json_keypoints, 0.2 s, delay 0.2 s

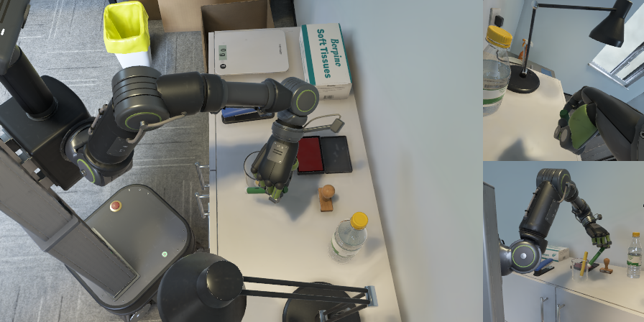R 281 -480 951, -9 -16 -98, -97 -21 12, 6, tips 18 34 97, 21 64 97, 7 50 63, -12 47 57, -26 45 52. Camera -38 -692 1793, 33 34 -88, 68 -74 -3
{"arm": {"points": [291.4, -461.2, 1069.2, 294.0, -477.5, 949.6, 268.3, -482.9, 952.7], "thumb": [18.4, 34.3, 97.2], "index": [21.2, 63.7, 96.8], "middle": [6.6, 50.1, 63.2], "ring": [-12.4, 47.3, 57.3], "little": [-25.6, 44.7, 52.4]}}

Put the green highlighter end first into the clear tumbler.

{"arm": {"points": [314.5, -395.3, 1103.9, 316.5, -448.0, 995.6, 294.8, -451.0, 998.8], "thumb": [18.3, 36.7, 96.4], "index": [21.7, 61.2, 95.7], "middle": [6.6, 50.1, 62.8], "little": [-25.2, 44.9, 51.8]}}
